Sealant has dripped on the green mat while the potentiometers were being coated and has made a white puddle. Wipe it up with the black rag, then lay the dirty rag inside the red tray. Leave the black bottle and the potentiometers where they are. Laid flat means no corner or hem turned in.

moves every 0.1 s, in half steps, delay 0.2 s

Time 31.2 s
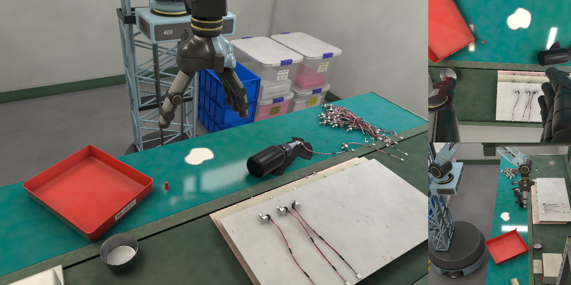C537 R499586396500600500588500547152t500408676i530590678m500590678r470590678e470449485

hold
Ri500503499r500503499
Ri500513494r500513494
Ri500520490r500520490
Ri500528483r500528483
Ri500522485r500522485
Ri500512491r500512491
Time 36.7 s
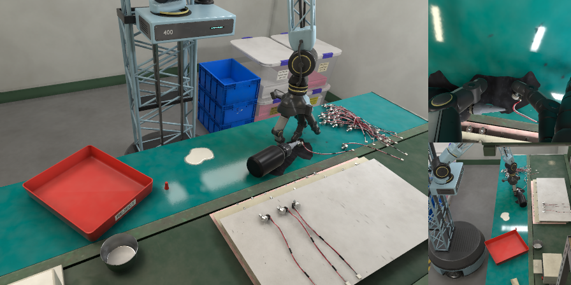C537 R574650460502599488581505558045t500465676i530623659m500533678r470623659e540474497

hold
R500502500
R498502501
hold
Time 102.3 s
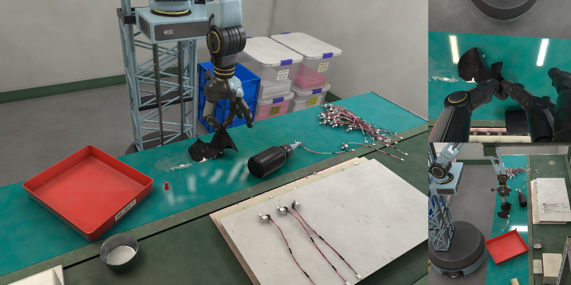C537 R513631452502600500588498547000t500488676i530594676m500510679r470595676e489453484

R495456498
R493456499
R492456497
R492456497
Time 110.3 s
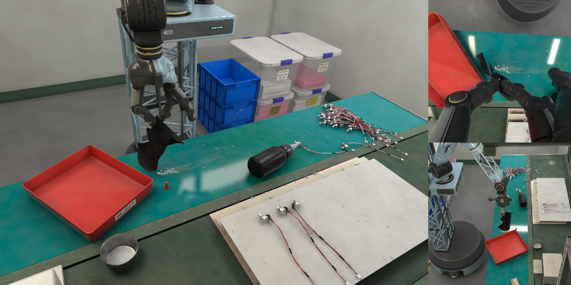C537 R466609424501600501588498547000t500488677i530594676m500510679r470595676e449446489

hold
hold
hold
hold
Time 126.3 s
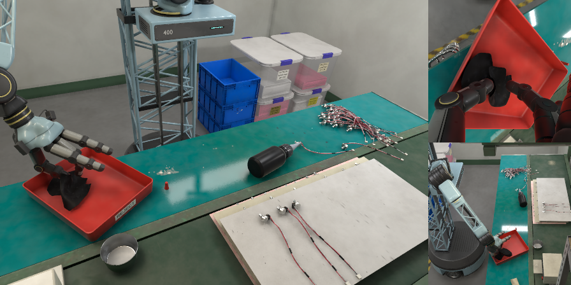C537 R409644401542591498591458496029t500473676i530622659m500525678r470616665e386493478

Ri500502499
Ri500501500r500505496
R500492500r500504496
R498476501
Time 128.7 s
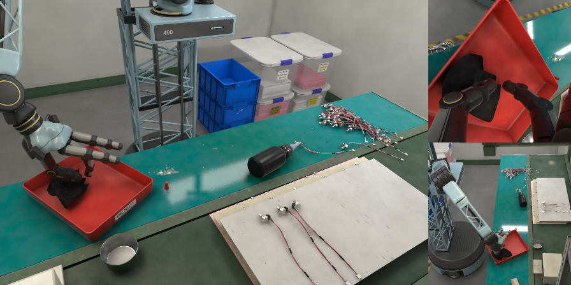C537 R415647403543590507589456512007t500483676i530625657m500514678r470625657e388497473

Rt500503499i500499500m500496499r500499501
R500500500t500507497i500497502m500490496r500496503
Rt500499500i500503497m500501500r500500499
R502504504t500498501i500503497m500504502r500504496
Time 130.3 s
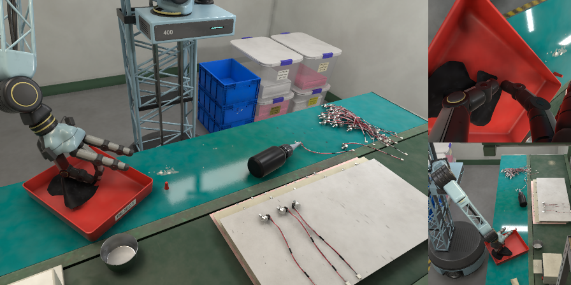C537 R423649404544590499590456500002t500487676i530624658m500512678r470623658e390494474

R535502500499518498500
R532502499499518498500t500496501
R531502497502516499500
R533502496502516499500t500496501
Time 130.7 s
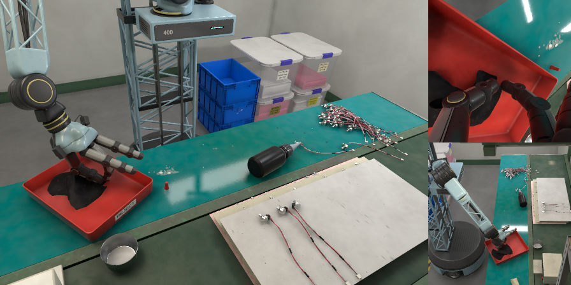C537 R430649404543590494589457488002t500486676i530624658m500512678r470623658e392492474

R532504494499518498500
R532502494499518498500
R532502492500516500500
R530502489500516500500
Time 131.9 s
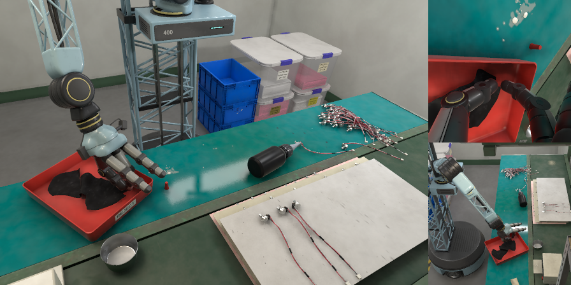C537 R448649396538590479579457456004t500485676i530624658m500512678r470623658e403488469

R506502495t500499501
hold
hold
R498478501
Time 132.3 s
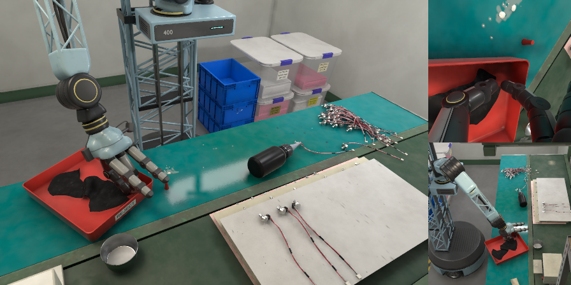C537 R450649395537590477577456453003t500485676i530624658m500512678r470623658e404488468

R494458501
R482448504502502504500t500500499
R468456506505502506500t500501499
R448474506508500512500
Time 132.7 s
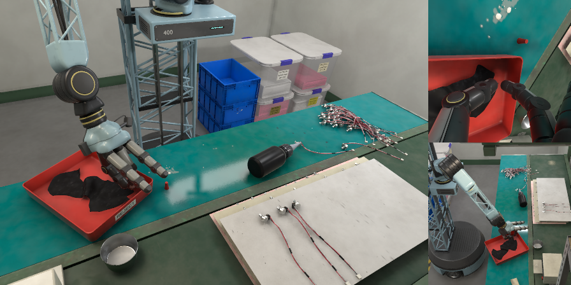C537 R447640395535591477577458452004t500485677i530624658m500512678r470623658e406482471

R426490507513502518500
R420498508514502520500
R419500506514502520500
R416502509514502522500
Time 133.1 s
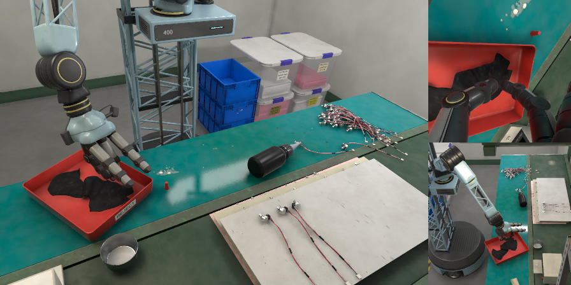C537 R433638397526595483580469448004t500485676i530624658m500512678r470623658e415475471

R417502507514504522500
R426504507514504522500
R433508506514502520500
R453518504509500516500
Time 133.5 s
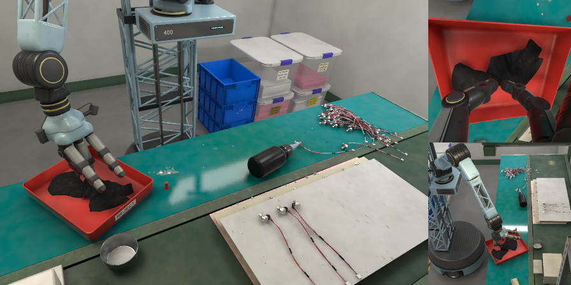C537 R413639399509599494582489444004t500485676i530624658m500512678r470623658e424474467

R473526503505500511500
R486532504503500507500
R494534501
R496534500502500504500e512526479
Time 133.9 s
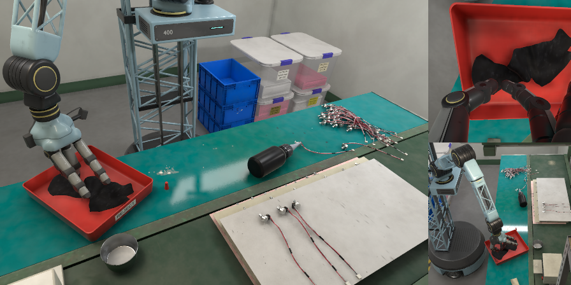C537 R408644400503600498583496444004t500485676i530624658m500512678r470623658e428479462

R496530502
R501518502501500502500
hold
hold
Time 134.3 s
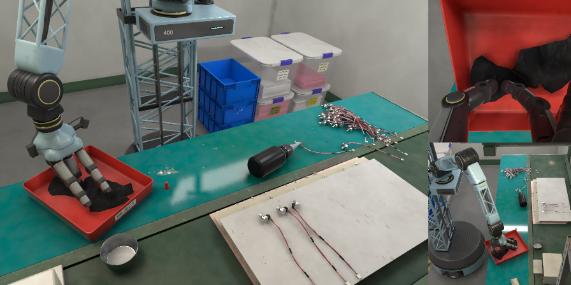C537 R407650400502600499583498444004t500485676i530624658m500512678r470623658e429483459

hold
hold
hold
R500500500
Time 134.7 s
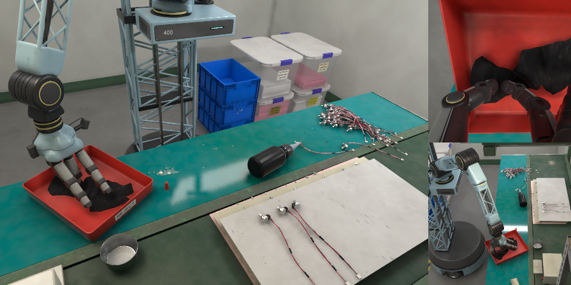C537 R407650400502600499583498444003t500485676i530624658m500512678r470623658e430483459

R500502500
hold
R500502500
R497502497500498500500
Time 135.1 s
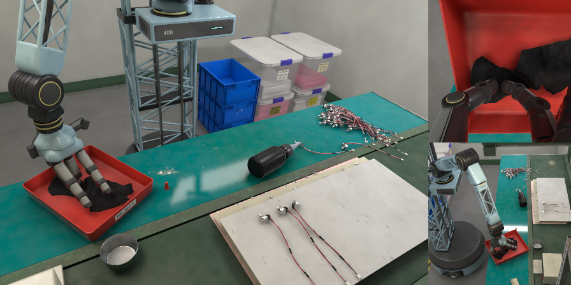C537 R407650400502600499583498444003t500486676i530624658m500512678r470623658e430483459

R491502491500494500500
R488502488500492500500
R487502486500492500500
R488502488500490500500
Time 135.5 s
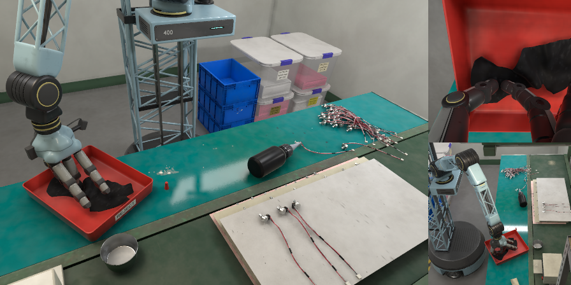C537 R406650398502600499585498447003t500486676i530624658m500512678r470623658e429484459

R488502488500490500500
R489502490500494500500
hold
Rt500499501
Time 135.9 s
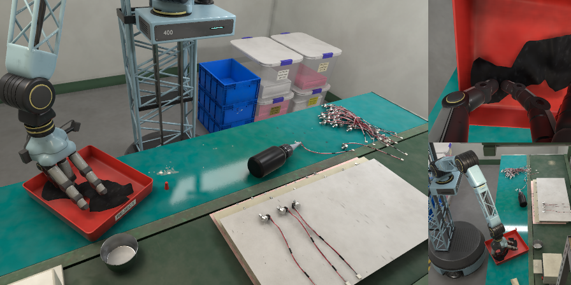C537 R403650396501600499588498452002t500486675i530624658m500512678r470623658e427486458

hold
hold
R502478499
R502456499t500498501
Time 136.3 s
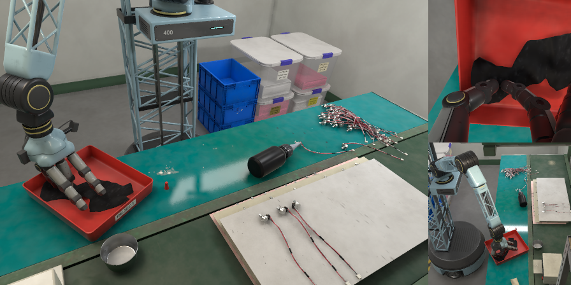C537 R403650396501600499588498452002t500487676i530624658m500512678r470623658e427486458

R504442500t500499500
R508438503500498500500m500501500
R516436506500494500500t500497500m500504500
R524436513500492500500t500499500m500501500
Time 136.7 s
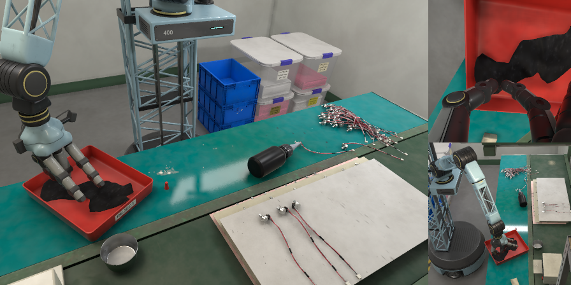C537 R404639396501600499588498453004t500485676i530624658m500512678r470623658e429478463

R539440522500484500500t500496500m500504500
R550442528500478500500t500499500m500501500
R557442534503476501500t500496500m500504500
R558442535503476501500t500499500m500501500
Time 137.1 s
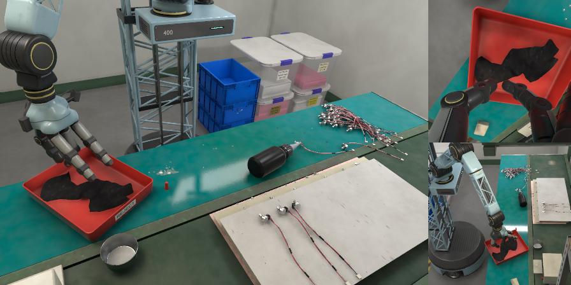C537 R412625400501600498593498463010t500482676i530624658m500515678r470623658e433466471

R560444535501474502500t500496500m500504500
R558444535500476500500t500499500m500501500
R557444534502476499500t500496500m500504500
R554448533503476501500t500499500m500501500
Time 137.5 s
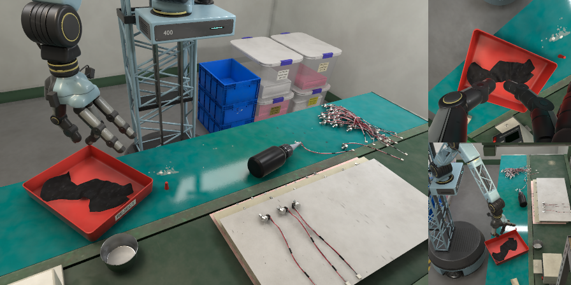C537 R424613408500600498598499481015t500480676i530624658m500518678r470623658e440454481

R545460526503482501500t500496500m500504500
R532470518502488499500t500494500m500506500
R515484509502494499500t500490500m500509500
R504496505t500489500m500511500
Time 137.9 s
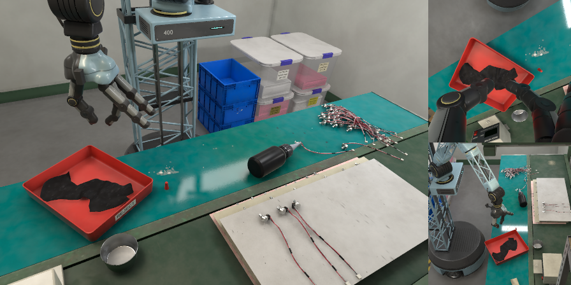C537 R434603414500600499600500495022t500476676i530624658m500522678r470623658e445447490

Rt500488500m500512500
R500500500t500488500m500512500
Rt500487500m500512500
Rt500487499m500511499
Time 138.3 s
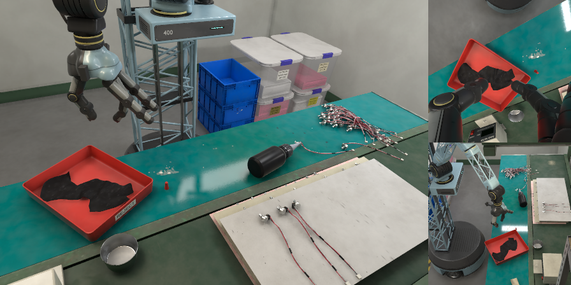C537 R435603414500600500600500496048t500464677i530624658m500535678r470623658e445447490

Rt500487499m500512499
Rt500488500m500512500
Rt500488500m500512500
Rt500490500m500509500
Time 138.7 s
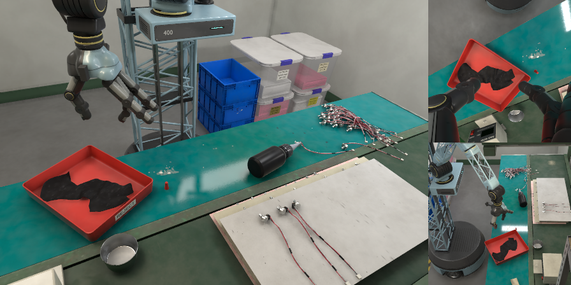C537 R435603414500600500600500496077t500449676i530624658m500549678r470623658e445447490

hold
Rm500503500
Rt500497500m500502500
Rt500495500m500505500
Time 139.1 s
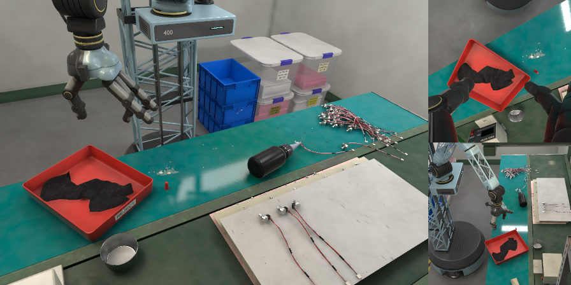C537 R435603414500600500600500496094t500440676i530624658m500558678r470623658e445447490

Rt500492500m500508500
hold
Rt500495500
Rm500502500
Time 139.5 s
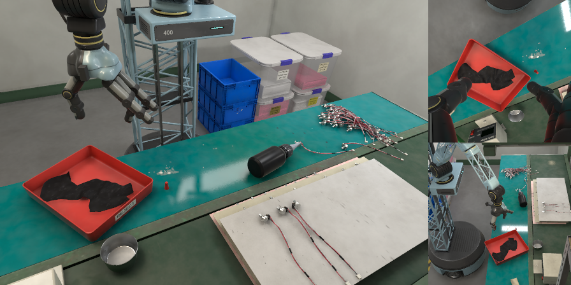C537 R435603414500600500600500496107t500434676i530624658m500565678r470623658e445447490

hold
hold
hold
hold
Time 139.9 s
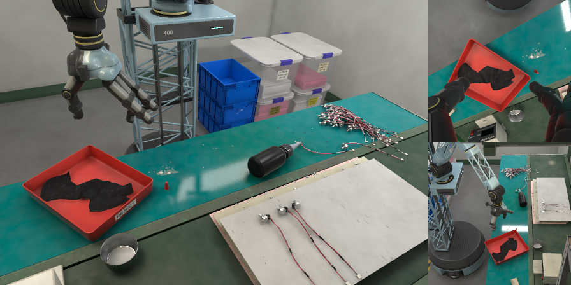C537 R435603414500600500600500496111t500432676i530624658m500566678r470623658e445447490

hold
hold
hold
hold
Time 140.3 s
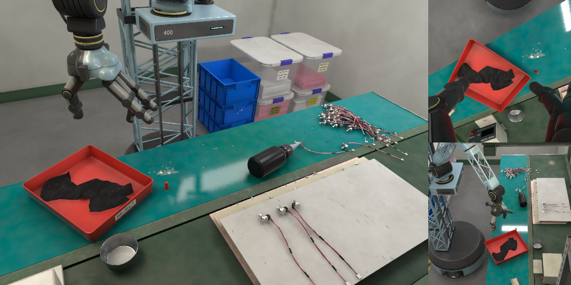C537 R435603414500600500600500496111t500432676i530624658m500566678r470623658e445447490

hold
hold
hold
hold
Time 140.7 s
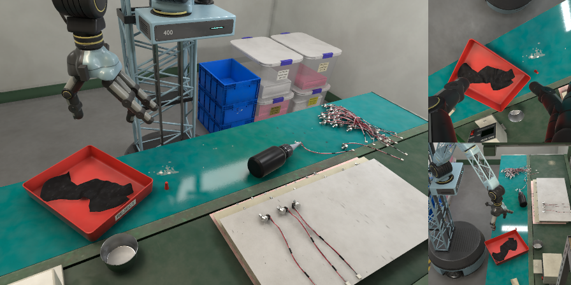C537 R435603414500600500600500496111t500432676i530624658m500566678r470623658e445447490

hold
hold
hold
hold
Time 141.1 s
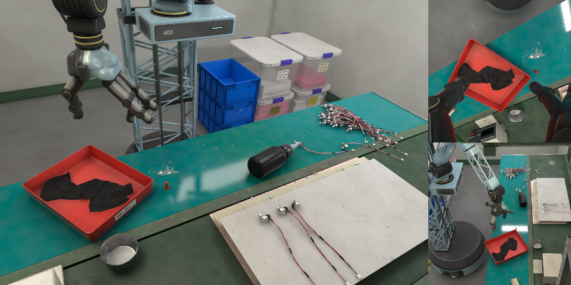C537 R435603414500600500600500496111t500432676i530624658m500566678r470623658e445447490

hold
hold
hold
hold
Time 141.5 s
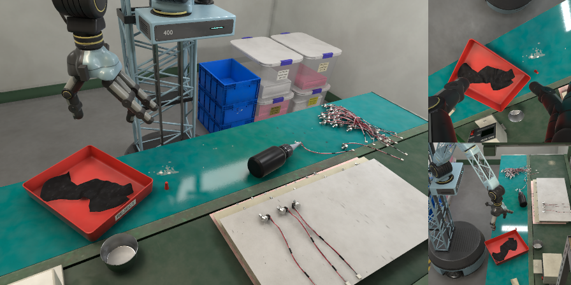C537 R435603414500600500600500496111t500432676i530624658m500566678r470623658e445447490

done
